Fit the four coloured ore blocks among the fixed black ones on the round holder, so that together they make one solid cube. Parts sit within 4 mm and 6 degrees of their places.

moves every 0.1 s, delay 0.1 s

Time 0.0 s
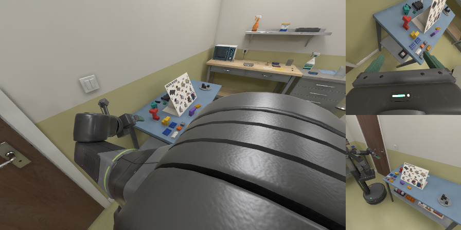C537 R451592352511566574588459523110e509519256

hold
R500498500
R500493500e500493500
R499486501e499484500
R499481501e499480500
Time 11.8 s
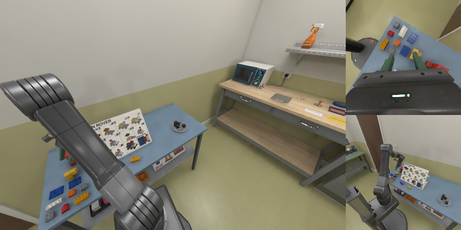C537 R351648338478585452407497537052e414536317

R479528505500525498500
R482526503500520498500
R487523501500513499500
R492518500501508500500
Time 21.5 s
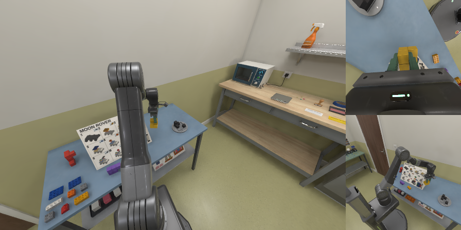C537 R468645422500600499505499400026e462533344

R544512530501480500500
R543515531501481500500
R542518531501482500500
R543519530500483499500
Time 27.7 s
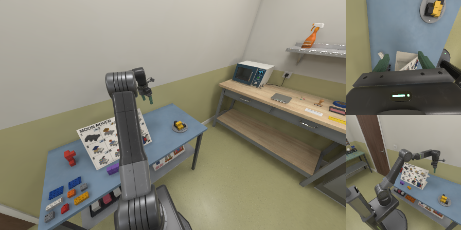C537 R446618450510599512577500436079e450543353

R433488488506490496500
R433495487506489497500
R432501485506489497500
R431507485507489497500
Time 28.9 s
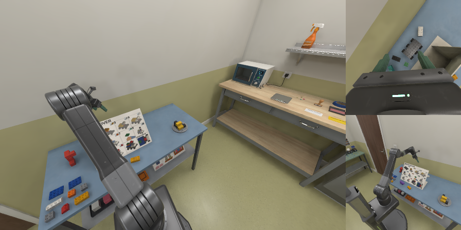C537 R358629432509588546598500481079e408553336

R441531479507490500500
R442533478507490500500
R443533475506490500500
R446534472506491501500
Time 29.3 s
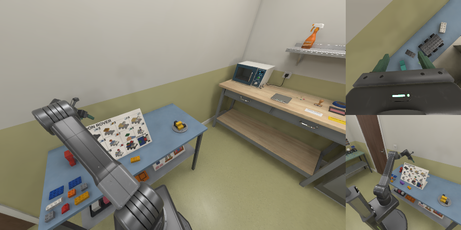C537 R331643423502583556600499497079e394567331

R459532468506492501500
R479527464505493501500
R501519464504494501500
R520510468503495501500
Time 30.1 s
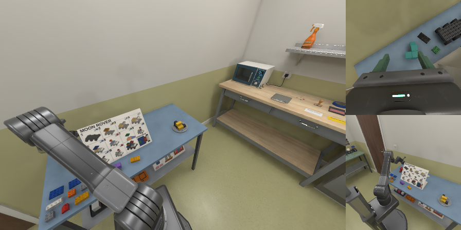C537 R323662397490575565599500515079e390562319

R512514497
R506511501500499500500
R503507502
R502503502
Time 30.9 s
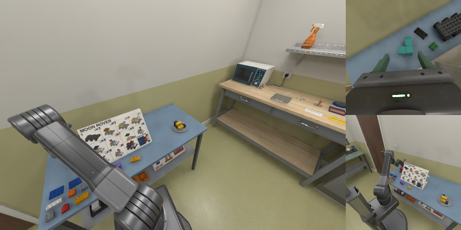C537 R328669396488575565598500518079e391563321

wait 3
R502499500
R503499500
hold
hold
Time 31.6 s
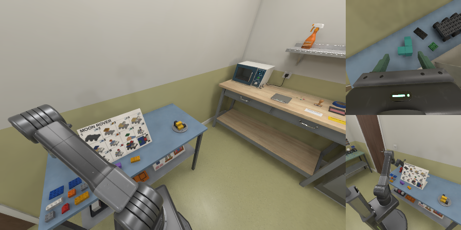C537 R329669396488575565598500518079e391562321

hold
R502508506
R502518512
R500524516
R499523517501500501500
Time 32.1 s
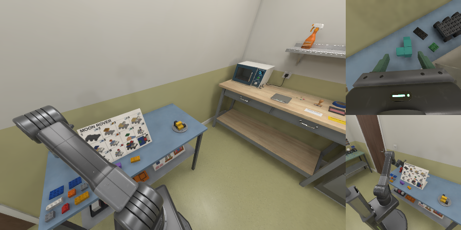C537 R329673399488575565598500518079e390566324

R499519515
R500514512
R500509508500500500500
R500505505
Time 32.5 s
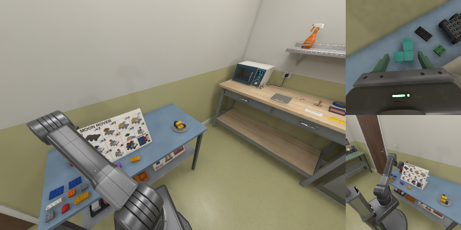C537 R329682405488574566598500518079e388575329

R501502502
hold
hold
hold
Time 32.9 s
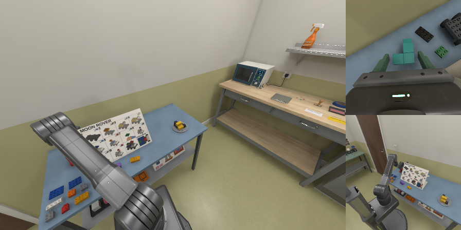C537 R328684407488574566598500518079e388577330

R501498500500500500460
R501498500500500500460
R501499500500500500460
hold
R502499499500500500460
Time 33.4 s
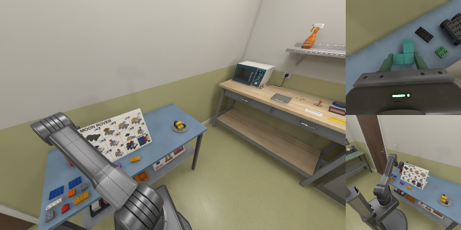C537 R328684407488574566598500518055e388577330

R502499499500500500490
R501496499500500501490
R501491500500500501490
R501483500500500500500
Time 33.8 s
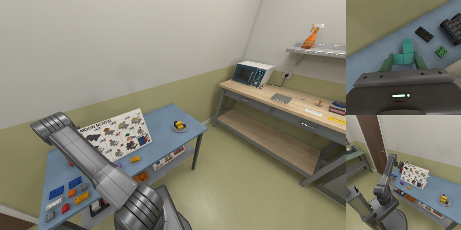C537 R328683407488574566598500518055e388576330

R502476499
R502474499
R502477500
R501485500
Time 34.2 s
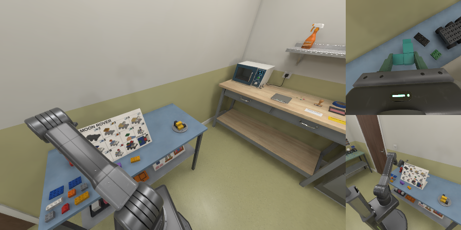C537 R328674407488574566598500518055e390570328

hold
R501498499
hold
hold
R500488501
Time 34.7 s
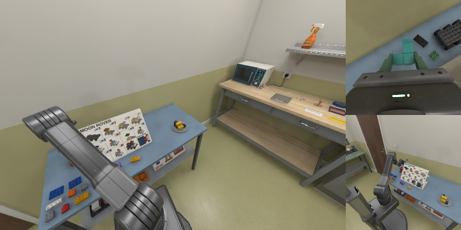C537 R328671407488574566598500518055e391568327

R499476502
R496462505
R493453508
R491446510500501500500
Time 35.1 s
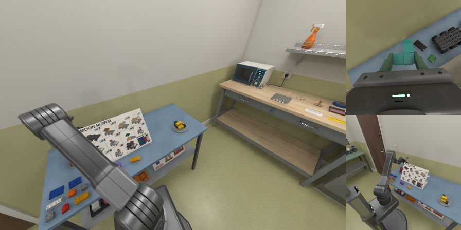C537 R327659409488574566598500518055e393564326

R491444511
R497442512501503500500
R506442511501505500500
R522447507500506500500
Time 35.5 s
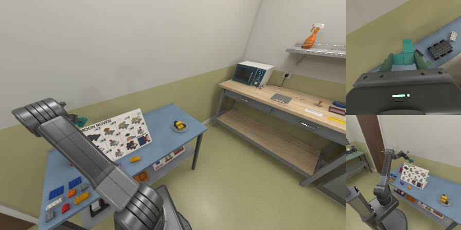C537 R324635414490574566599500515055e396557323

R538455503500506500500
R550464500500506500500
R555472499500507500500
R558477498500508500500
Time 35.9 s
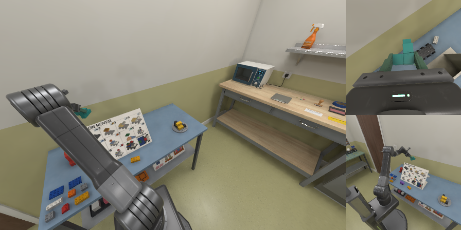C537 R341617415496574567600500506055e407544320

R559480497500508500500
R560482495500508500500
R561485493500509499500
R561488492500510499500
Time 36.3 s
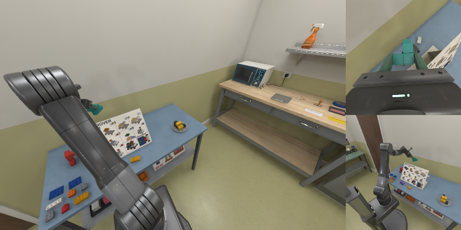C537 R366609413504574567600501494055e422531316

R561489491500510500500
R562490493500509500500
R563491494500509500500
R565495495500510500500
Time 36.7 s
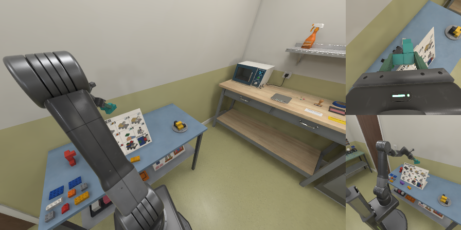C537 R393604410513574566598501480055e437521310

R566497495500511499500
R565498496500511499500
R563498497500510500500
R563498499500510500500
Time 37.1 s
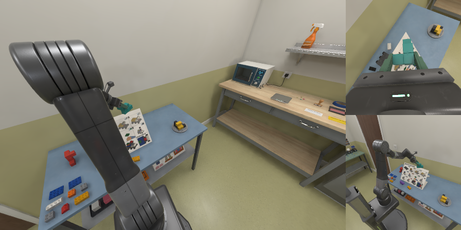C537 R421603409523574563594500465055e449516305

R563499500500511499500
R563504502500511499500
R562509503500510500500
R561512505501509500500
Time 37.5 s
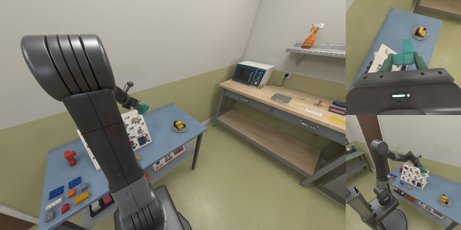C537 R448604409532575558587500451055e458514303

R558515508501509499500
R554519512500510499500
R551523516500510500500
R547527520500509500500
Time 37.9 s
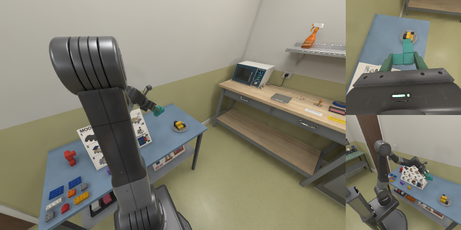C537 R473612414540574553579500439055e462515309

R543532522500508499500
R537536526500508499500
R532540529501507500500
R528542530501507500500
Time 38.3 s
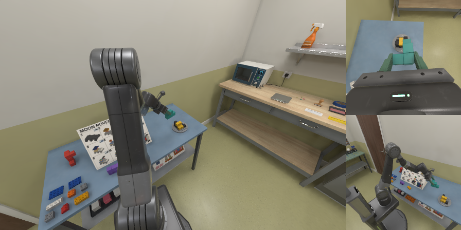C537 R491626424547575547571500430055e465521326

R525543530501507500500
R524543531501506500500
R525543530500505499500
R522539526500504500500
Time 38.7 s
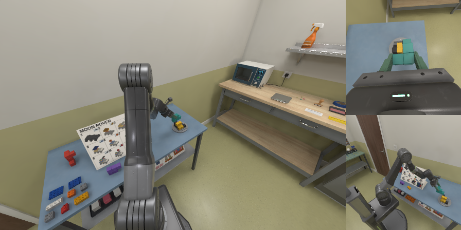C537 R503646437551574542563500423055e469535347

R517533521501503500500
R512525515501502500500
R508518511
R505512507
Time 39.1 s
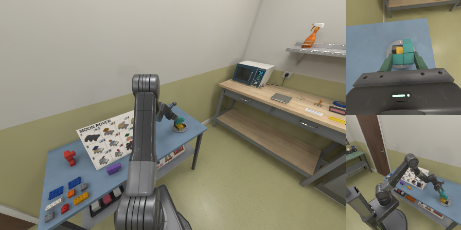C537 R510659446553574540560500420055e473548360

R502508503
R500504501
R500502500
hold
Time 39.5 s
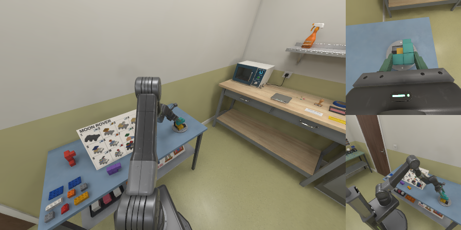C537 R511663448553574540560500420055e474551363

hold
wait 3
R498499498
R497499498
hold
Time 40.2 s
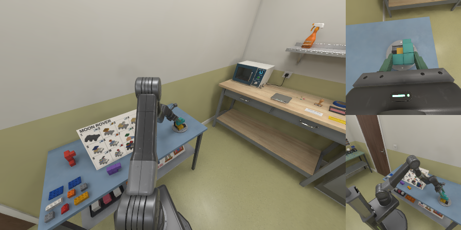C537 R511663448553574540560500420055e474552364

hold
hold
R506500502500501499500
R511502505
R509508504
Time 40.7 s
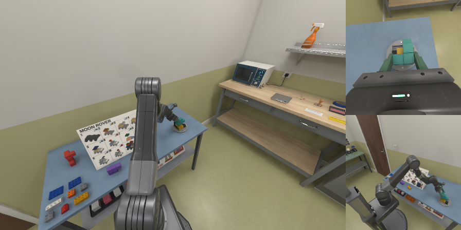C537 R512663448554574540560500420055e474552364

R504513502
R501516500
R500516500
R499514499
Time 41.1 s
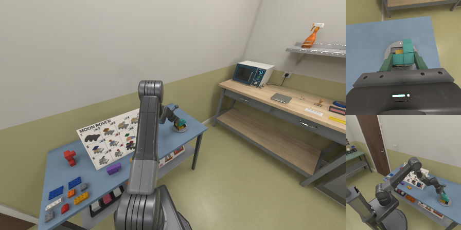C537 R514669450554574540560500420055e476557367

R499510499
R499505499
R499502499
hold
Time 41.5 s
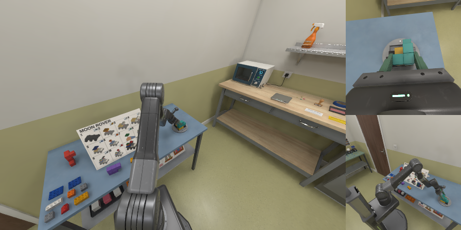C537 R514674450554574540560500420055e476560369

hold
R500501499
R501501500500500500515
R501501500500500500512
hold
R501501499
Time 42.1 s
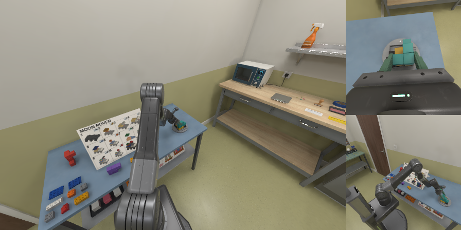C537 R514674451554574540560500420055e476560370

hold
hold
R499497498
R496493496
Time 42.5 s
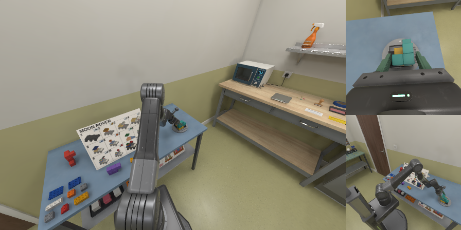C537 R514674450554574540560500420067e477561370

R491487493
R483476486
R476466480500501500512
R469457474500502500500
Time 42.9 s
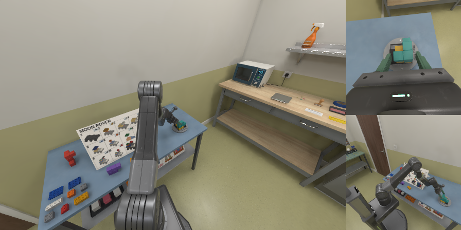C537 R511669447554574540560500420067e474555366

R465452471500504501500
R462450468499510502500
R461451467498516502500
R459452466498519503500
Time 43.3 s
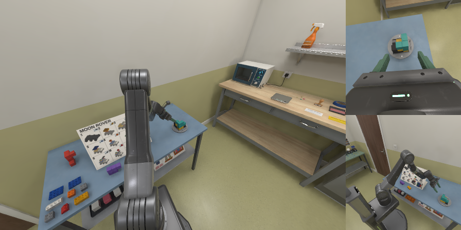C537 R496649436556575536553501415079e464539352

R457453465498521503500
R455456464498523504500
R452461465498525504500
R450466467498526504500
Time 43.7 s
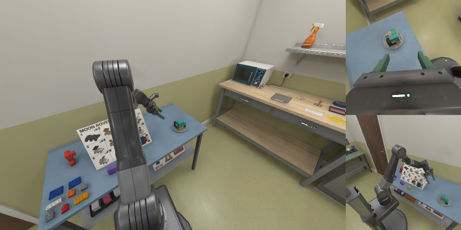C537 R478629421560578517525501403079e454530338

R447470468499527505500
R445476468499528505500
R444481469500528505500
R440485472501529505500
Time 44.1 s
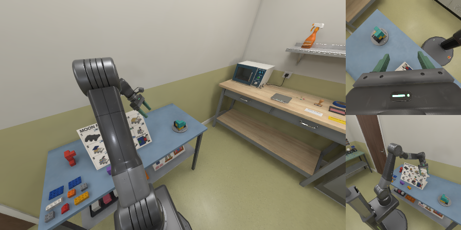C537 R455616407556582492486501401079e446528332

R437488474501530505500
R436490474501530505500
R436492475502530505500
R437495475503530505500
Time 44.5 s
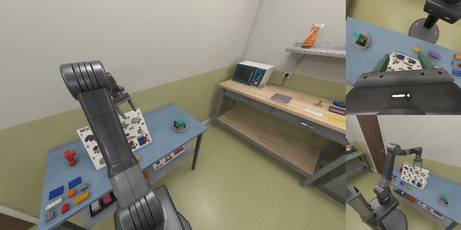C537 R428610396543586473445501416079e438530331

R439497476503530504500
R439496477504530504500
R437496478504529504500
R436498478504529503500
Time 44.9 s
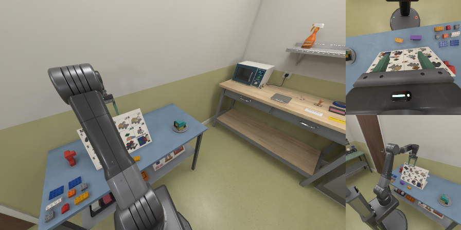C537 R401608385523590463415501448079e432532328

R434501480504530502500
R434503481505530502500
R435505481505529502500
R437506481505528501500
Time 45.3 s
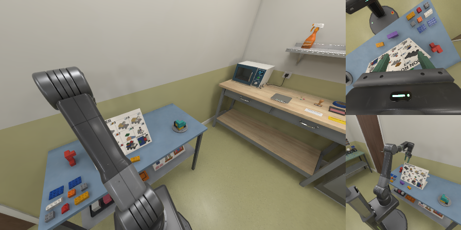C537 R373608377505593464401501489079e425533325

R438509482505528500500
R438516484504527500500
R438522486504526500500
R441533490504525500500
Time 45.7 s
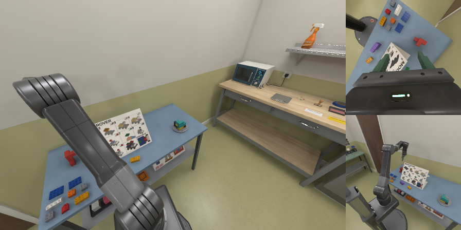C537 R346613369492595471405501530079e415538321

R448543494504524499500
R462555502504522499500
R474562507503520499500
R484559508502517499500
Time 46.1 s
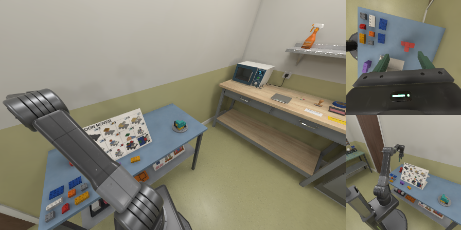C537 R324631367486597481421501561079e401549320

R488551507502513500500
R492540504502508500500
R496529501
R499518500
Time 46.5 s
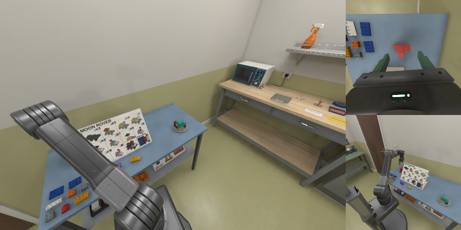C537 R317654369485598486434500575079e393560323

R500510499
R501505499
R501502500
hold
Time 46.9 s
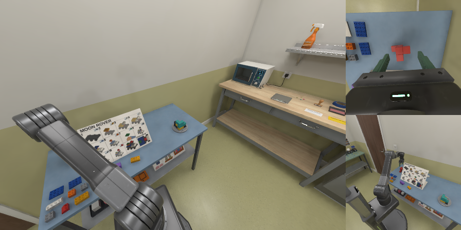C537 R317659369484598487435500576079e392563323

hold
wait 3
R503499500
R504499500
hold
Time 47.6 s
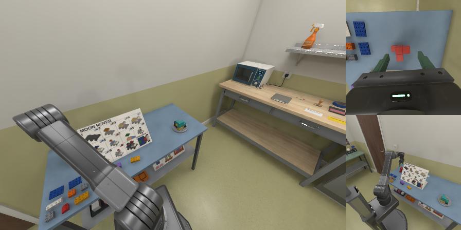C537 R317660369484598487435500576079e392563323

hold
R501510499
R501521498
R499528497
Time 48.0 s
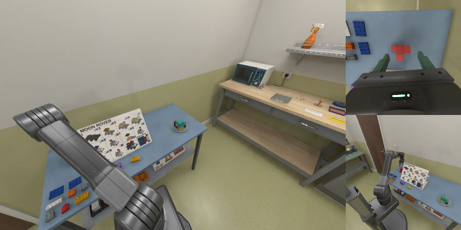C537 R317661370484598487435500576079e391564324

R498528496
R499524496
R500518497
R500512497
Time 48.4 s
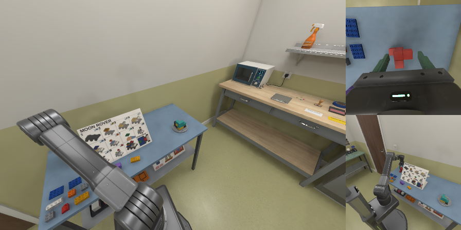C537 R316674368484598487435500576079e388570324

R500507498
R500503499
hold
R501499499500501500500
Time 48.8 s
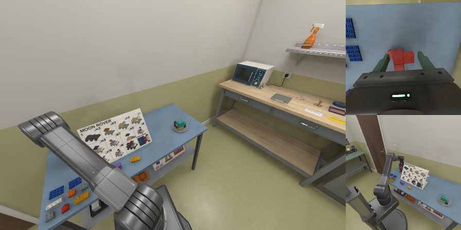C537 R316678368484598487435500576079e387572324

hold
hold
R502498500500500500460
R502498500500500500460
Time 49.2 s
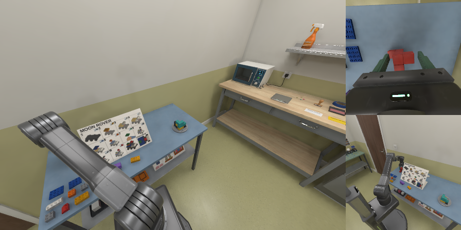C537 R316678367484598487435500576079e387572324

R502499500500500501460
hold
R501499500500500500460
R500499499500500500490
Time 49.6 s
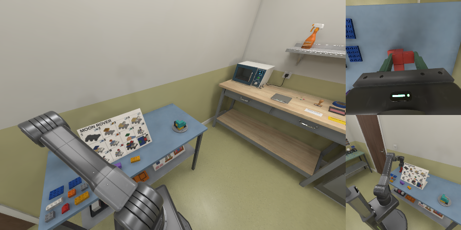C537 R316678368484598487435500576055e387572325

R501498499500500500490
R502494499500500500490
R502487500
R501479500
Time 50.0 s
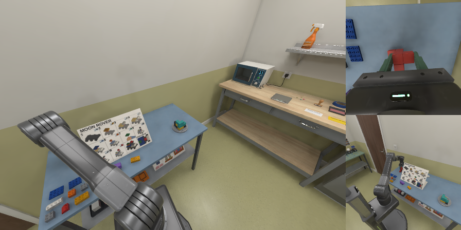C537 R316676367484598487435500576054e387571324

R501474499
R501476499
R502481500
R501488500
